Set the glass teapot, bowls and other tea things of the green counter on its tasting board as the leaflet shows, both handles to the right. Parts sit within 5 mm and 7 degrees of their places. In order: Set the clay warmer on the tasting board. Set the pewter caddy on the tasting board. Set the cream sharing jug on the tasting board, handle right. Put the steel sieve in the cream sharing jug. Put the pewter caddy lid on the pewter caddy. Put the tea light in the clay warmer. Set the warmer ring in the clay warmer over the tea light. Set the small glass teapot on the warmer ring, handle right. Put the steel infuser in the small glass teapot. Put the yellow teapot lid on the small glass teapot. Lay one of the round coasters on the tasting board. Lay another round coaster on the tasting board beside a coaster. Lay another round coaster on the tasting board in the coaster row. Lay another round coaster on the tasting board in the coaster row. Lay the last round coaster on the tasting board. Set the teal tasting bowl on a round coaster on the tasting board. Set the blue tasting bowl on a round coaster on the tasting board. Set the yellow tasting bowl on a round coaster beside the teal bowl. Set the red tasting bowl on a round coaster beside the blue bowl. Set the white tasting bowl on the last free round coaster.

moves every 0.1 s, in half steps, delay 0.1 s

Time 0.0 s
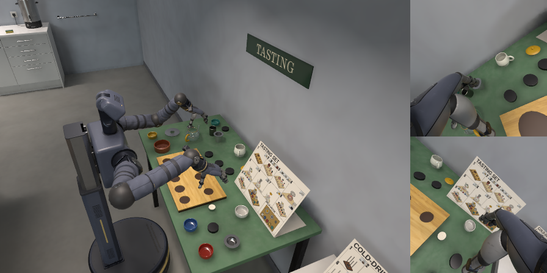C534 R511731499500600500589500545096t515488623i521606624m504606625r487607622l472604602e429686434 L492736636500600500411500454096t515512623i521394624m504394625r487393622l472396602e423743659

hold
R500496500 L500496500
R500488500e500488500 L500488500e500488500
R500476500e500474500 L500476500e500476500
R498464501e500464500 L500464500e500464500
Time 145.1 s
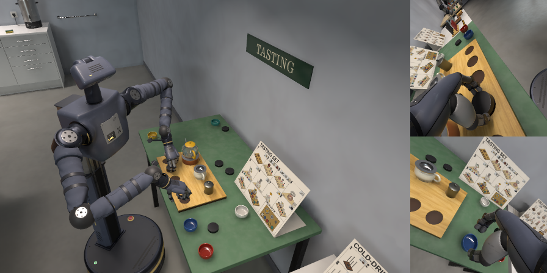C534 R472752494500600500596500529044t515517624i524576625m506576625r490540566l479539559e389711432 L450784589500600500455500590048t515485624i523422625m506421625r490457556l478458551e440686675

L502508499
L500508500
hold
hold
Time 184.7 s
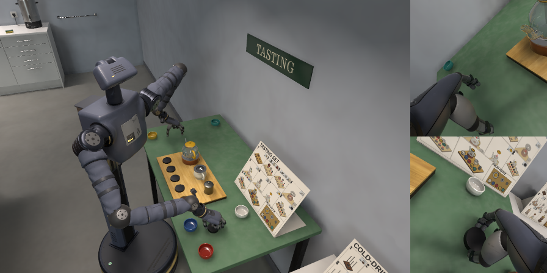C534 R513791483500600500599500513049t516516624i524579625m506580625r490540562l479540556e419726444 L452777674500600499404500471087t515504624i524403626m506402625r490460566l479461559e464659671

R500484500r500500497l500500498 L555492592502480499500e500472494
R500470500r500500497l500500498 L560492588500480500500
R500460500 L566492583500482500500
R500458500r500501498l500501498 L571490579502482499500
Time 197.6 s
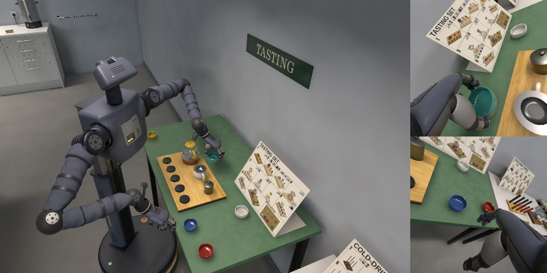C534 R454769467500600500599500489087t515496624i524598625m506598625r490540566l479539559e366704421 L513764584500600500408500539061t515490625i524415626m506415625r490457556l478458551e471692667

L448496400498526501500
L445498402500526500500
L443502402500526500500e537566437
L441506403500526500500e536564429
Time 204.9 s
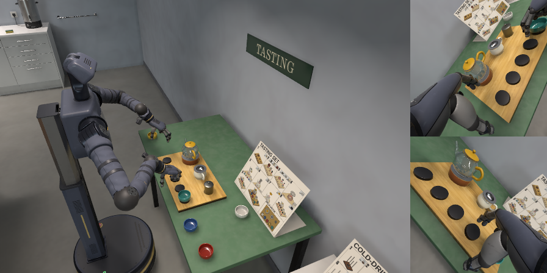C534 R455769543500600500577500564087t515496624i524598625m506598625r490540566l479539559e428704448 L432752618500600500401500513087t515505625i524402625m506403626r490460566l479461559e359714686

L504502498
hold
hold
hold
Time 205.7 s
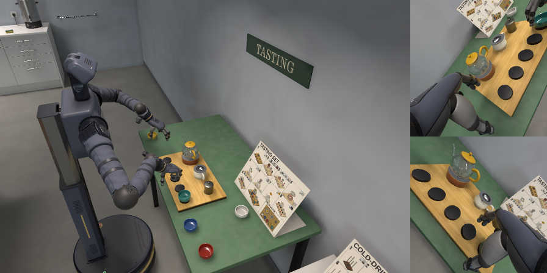C534 R458764538500600500578500563087t515496624i524598625m506598625r490540566l479539559e426697444 L429754627500600500400500510087t515505625i524402625m506403626r490460566l479461559e350710690

R538494424500508500500 L461528589500490500500
R542512414500508500500 L462530591500490500500
R545520410500510500500 L464530592500490500500
R546518412500510500500 L464528592500490500500
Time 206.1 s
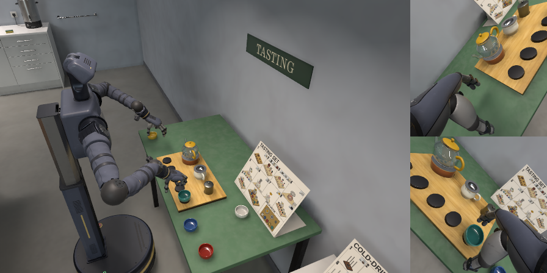C534 R466764521500600500582500557087t515496624i524598625m506598625r490540566l479539559e420683438 L421761647500600500400500502087t515505625i524402625m506403626r490460566l479461559e332699694

R544518413500510500500 L462528591500490500500
R546518412500510500500 L460530592500490500500
R546520412500510500500 L462530591500490500500
R544520413500510500500 L464530591500490500500
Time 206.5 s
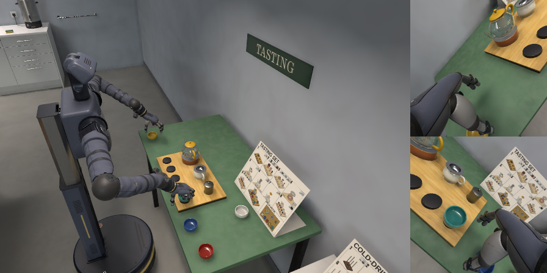C534 R477769499500600500586500550087t515496624i524598625m506598625r490540566l479539559e416675435 L412768669500600499400500494087t515505625i524402625m506403626r490460566l479461559e320688694

R542524418500510500500 L464532586500490500500
R537528427500510500500 L467536578500490500500
R525536451 L477540555
R514540475 L489540531502496499500
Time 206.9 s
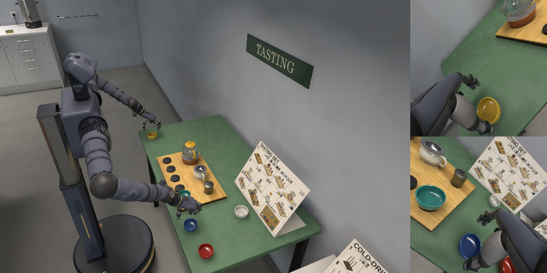C534 R484776486500600501589500546087t515496624i524598625m506598625r490540566l479539559e416675435 L406776684500600499401500488087t515505625i524402625m506403626r490460566l479461559e316683694

R505526491 L496526510
L499510503
R500500500497502499500
hold
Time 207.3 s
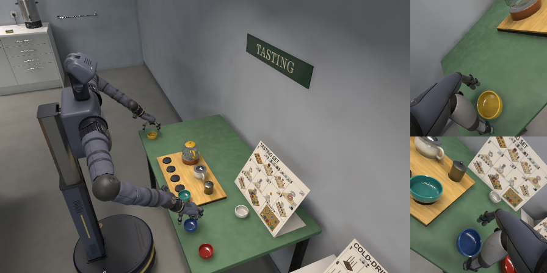C534 R484778485500600500589500545087t515496624i524598625m506598625r490540566l479539559e416678436 L406778684501600500401501487087t515505625i524402625m506403626r490460566l479461559e316685694

R500498500500500500500
hold
hold
R502514499
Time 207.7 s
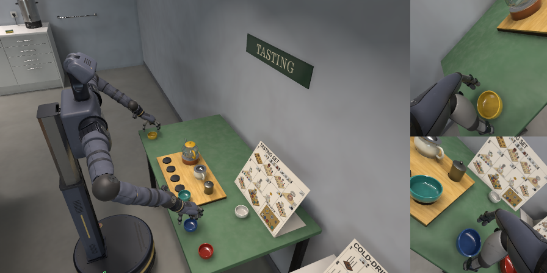C534 R484778485500600500589500545087t515496624i524598625m506598625r490540566l479539559e416677436 L406778684501600500401501487087t515505625i524402625m506403626r490460566l479461559e316685694

R504530498
R502538499
R502536499
R500532500
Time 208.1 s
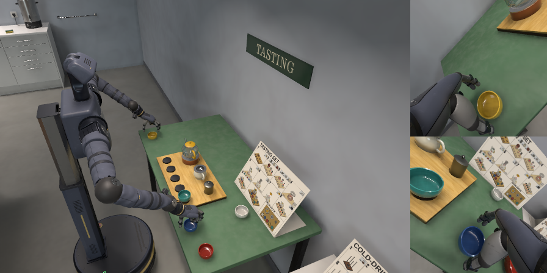C534 R485785485500600500589500545087t515496624i524598625m506598625r490540566l479539559e418683437 L406778684501600500401501487087t515505625i524402625m506403626r490460566l479461559e316685694

R500524500
R500514500
hold
hold
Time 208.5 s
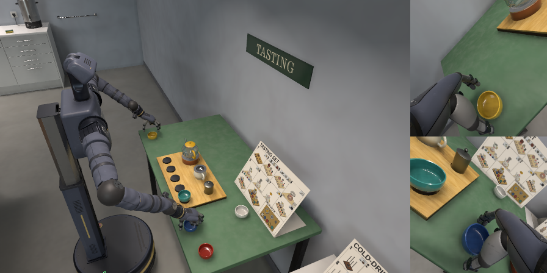C534 R485789485500600500589500545087t515496624i524598625m506598625r490540566l479539559e418685437 L406778684501600500401501487087t515505625i524402625m506403626r490460566l479461559e316685694

Rt500504500i500496500m500496500
Rt500512500i500488500m500488500
Rt500512500i500488500m500488500
Rt500511500i500489500m500488500
Rt500501500i500499500m500499500
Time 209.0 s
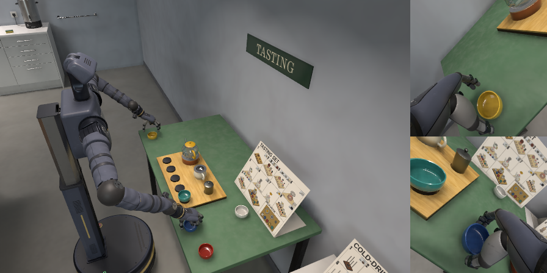C534 R485789485500600500589500545064t515507625i524585625m506585625r490540566l479539559e418685437 L406778684501600500401501487087t515505625i524402625m506403626r490460566l479461559e316685694

Rt500506500i499498500m500498500r500500499l500500499
Rt500512500i499496500m500496499r500500497l500500497
Rt500515499i499494500m500494499
R500496500t500513499m500493499r500500497l501500497
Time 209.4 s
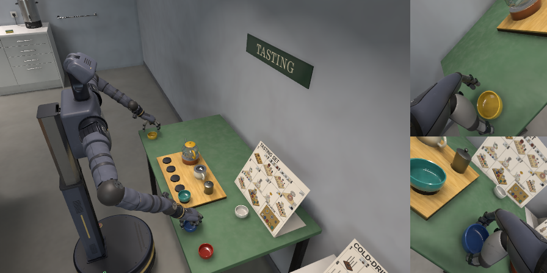C534 R485789485500600500589500545062t515509625i524585626m506585625r490540563l479539557e418685437 L406778684501600500401501487087t515505625i524402625m506403626r490460566l479461559e316685694

R500484500t501514499i500492500m500491499r500500497l501501498
R500470500l501501498
R500460500r500500497l500500498
R500458500
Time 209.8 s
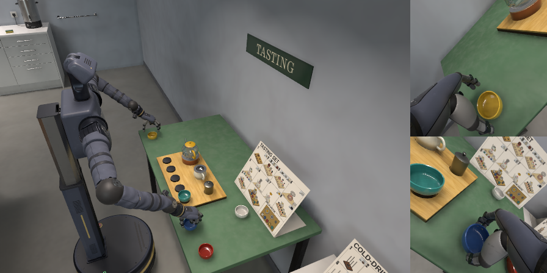C534 R485783485500600500589500545061t516509625i524585626m506585625r490540560l479540554e417681436 L406778684501600500401501487087t515505625i524402625m506403626r490460566l479461559e316685694

R500472500t500514499r500501497l500500498
hold
hold
Rr499501498l500501499
R498496501
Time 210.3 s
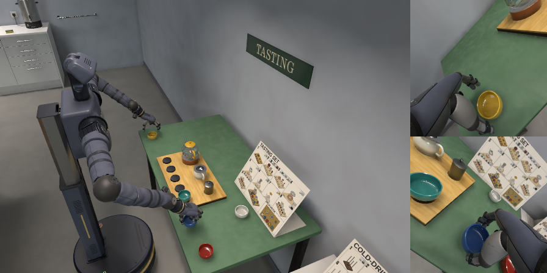C534 R485780485500600500589500545061t515509625i524584626m506585625r491541558l479540552e417679436 L406778684501600500401501487087t515505625i524402625m506403626r490460566l479461559e316685694

R497474510
R492452523r500501499l500501499
R482450551
R472460580
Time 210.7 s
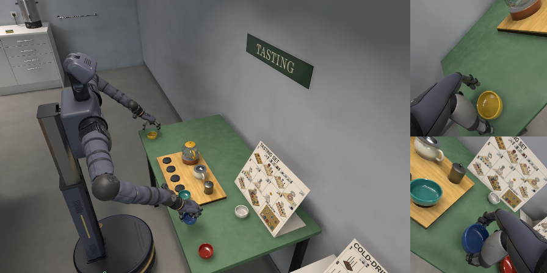C534 R484773488500600500589500545061t515509625i524584626m506585625r490542556l478541551e416675435 L406778684501600500401501487087t515505625i524402625m506403626r490460566l479461559e317685694

R467474598
R467484604
R465492605
R463496606e534564525
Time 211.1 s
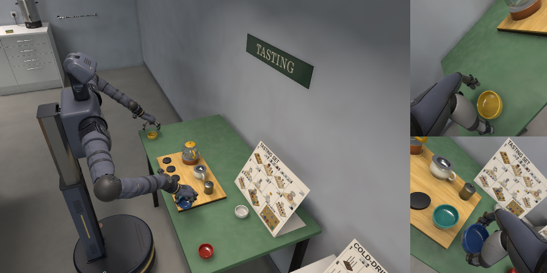C534 R476768512500600500589500545061t515509625i524584626m506585625r490543556l478541551e419684438 L406778684501600500401501487087t515505625i524402625m506403626r490460566l479461559e316685694

R463496606
R464498608
R464502608
R464502608
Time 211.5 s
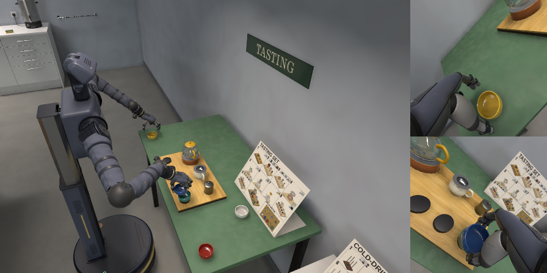C534 R469768533500600500589500545061t515509625i524584626m506585625r490543556l478541551e428701447 L406778684501600500401501487087t515505625i524402625m506403626r490460566l479461559e316685694

R463504606
R463506606e536580589
R463506606e533574597
R465506605e527568603
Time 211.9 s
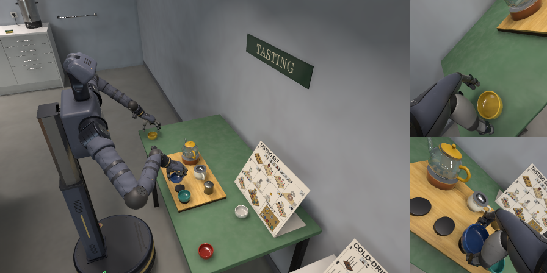C534 R461769556500600500589500545061t515509625i524584626m506585625r490543556l478541551e436719466 L406778684501600500401501487087t515505625i524402625m506403626r490460566l479461559e317685694

R463506606e521562608
R464506603e515554611
R465512599e506546605
R469520588e497536594
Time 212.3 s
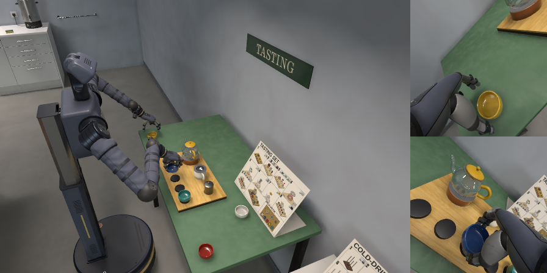C534 R454771578500600500589500545061t515509625i524584626m506585625r490543556l478541551e439731489 L406778684501600500401501487087t515505625i524402625m506403626r490460566l479461559e316685694

R479534560e490526560
R489544531e487520527
R495530509
R498510501
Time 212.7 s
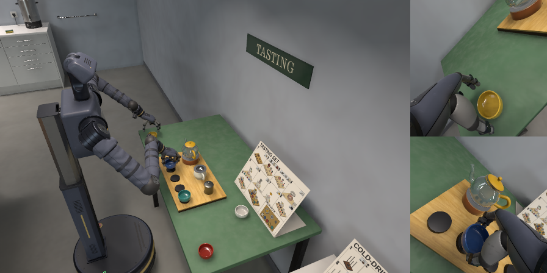C534 R450778590500600499589501545061t515509625i524584626m506585625r490543556l478541551e438735498 L406778685501600500401501487087t515505625i524402625m506403626r490460566l479461559e316685694

hold
hold
R500504500
R500510500
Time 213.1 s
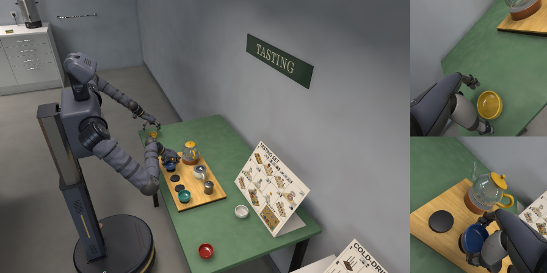C534 R450778590500600500589500545061t515509625i524584626m506585625r490543556l478541551e437736498 L406778684501600500401501487087t515505625i524402625m506403626r490460566l479461559e316685694

R499512498
R499508498
R502504499
hold
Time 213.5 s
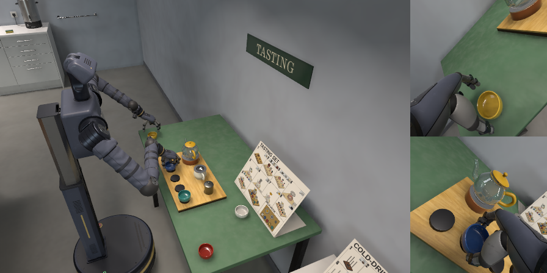C534 R450781590500600500589500545061t515509625i524584626m506585625r490543556l478541551e437736497 L406778684501600500401501487087t515505625i524402625m506403626r490460566l479461559e316685694

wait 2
Rt500507500i499496500m500496500
R500498500t499500500i500500501m500499500
R500496500t500499500i500502500m500501500
R500490500t500498500i500503500m500503500
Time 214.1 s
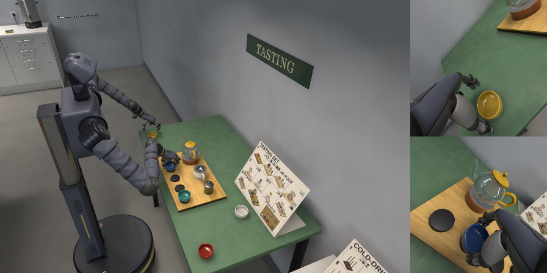C534 R450780590500600500589500545064t515507625i524585626m506585626r490543556l478541551e437736498 L406778684501600500401501487087t515505625i524402625m506403626r490460566l479461559e316685694

R499472498t500497500i500504500m500504500
R499454498t500492500i500507500m500508500r500499502l500499501
R500446500i500507500m500507500r500497503l501498505
R501450502r500498506l500499504
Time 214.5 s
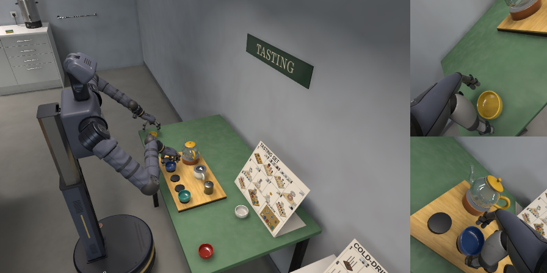C534 R450770590500600500589500545079t515500625i524594626m507594626r490540558l479540554e439734498 L406778684501600500401501487087t515505625i524402625m506403626r490460566l479461559e316685694

R498470501r500499504l500499503
Rr500500503l500499504
Rr500500502l501499504
Rr500500502
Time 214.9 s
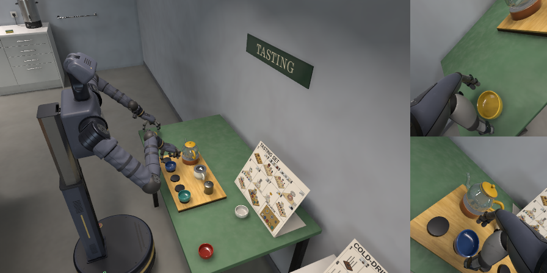C534 R450768590500600500589500545081t515499625i524594626m507595626r490540562l478539558e440734499 L406778684501600500401501487087t515505625i524402625m506403626r490460566l479461559e316685694

R501496497t500497500i499503500m500503500r500500502e506492500 L499502498
R505476491r500500502l500500501 L502514499
R510454481r500500502 L504528498
R520452455 L504534498
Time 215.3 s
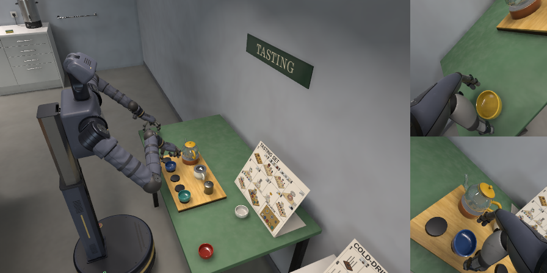C534 R451763588500600500589500545087t515496625i523598626m507597626r490540565l478539559e442731498 L406781684501600500401501488087t515505625i524402625m506403626r490460566l479461559e318687694

R531466429 L502534499
R541486410 L499532498
R545502404e490454392 L499526498t500496500i500504500m500504500
R549510404e484446392 Lt500489500i500512500m500512500
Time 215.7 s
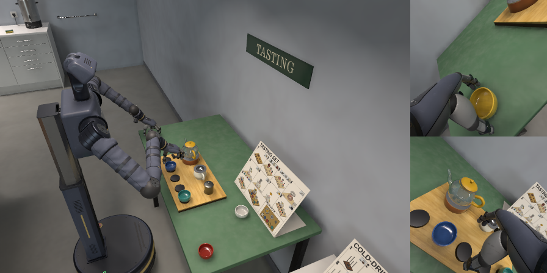C534 R459759570500600500589500545087t515496625i523598626m507597626r490540566l478539560e441723478 L407788684501600500401501488085t515504625i524403625m506403626r490460566l479461559e319692693

R553510407 L500504500t500489500i500512500
R555510406 Lt500490500i500512500m500512500
R555510406 Lt500491500i500505500m500505500
R555508406 Lt500501500i499500500m500500499
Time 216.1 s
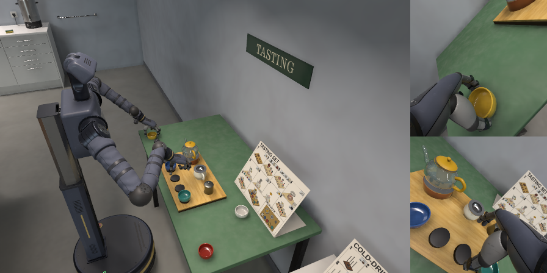C534 R471761550500600500589500545087t515496625i523598626m507597626r490540566l478539560e435711458 L407789684501600500401501487063t515494625i524416626m506416626r490460566l479461559e319692693

R555510406 Lt500495500i500502500m500502499r500500499
R555510406 Lt500489500i500505500m500505499r500500497l501499498
R553510407 L500498500t501485499i500507499m500507499
R553508407 L500484500r500500497l501500497
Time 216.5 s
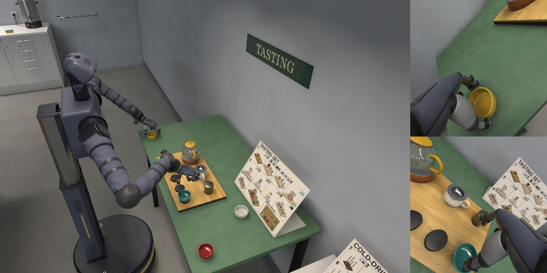C534 R482763529500600500589500546087t515496625i523598626m507597626r490540566l478539560e428698446 L407789684501600500401501487062t515492625i524416625m506416625r490460563l479461558e319692693

R552510405 L501468502t501485499i499508500m500508499r500500497l500500497
R549510404 L501460502
R547510403 L499460498r500500497l500500498
R543510400 L499474498l500499498
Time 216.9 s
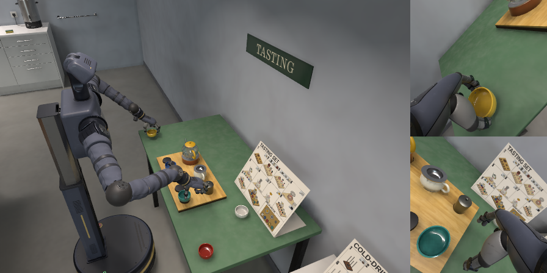C534 R493766509500600500589500546087t515496625i523598626m507597626r490540566l478539560e423688440 L407781684501600500401501487061t515492625i524416626m506416625r490460560l479461555e318687694

R541510399 L500490500r500499497l500499498
R536510399 L500498500498500501500
R531510397 Ll500499498
R524510395 Lr499499499
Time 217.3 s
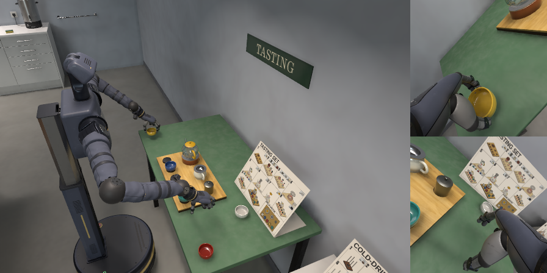C534 R501768484500600500589500545087t515496625i523598626m507597626r490540566l478539560e420682437 L407780684500600499401500487061t515492625i524416626m506416625r490459557l478459552e317686694

R520510395 L500500500
R515510394
R511510394 Lr500499499l500499499
R502516400
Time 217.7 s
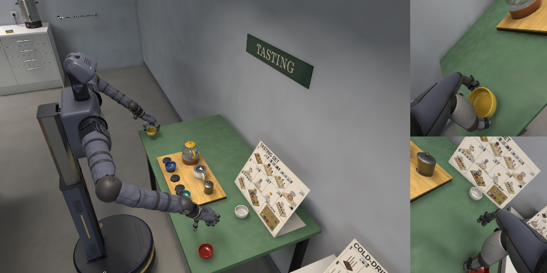C534 R504770463500600500589500545087t515496625i523598626m507597626r490540566l478539560e418680436 L407780684500600499401500487061t515492625i524416626m506416625r490458557l478458551e317687694

R498522410
R496534437
R497542467
R497530488
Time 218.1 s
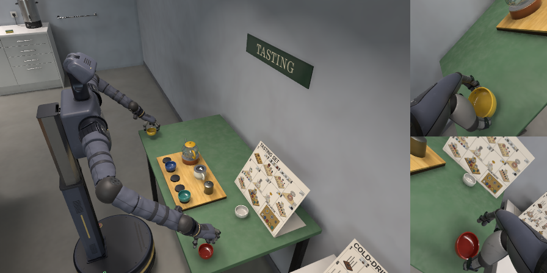C534 R503777449500600500589500545087t515496625i523598626m507597626r490540566l478539560e419683437 L407780684500600499401500487061t515492625i524416626m506416625r490458556l478458551e317687694

hold
hold
hold
hold
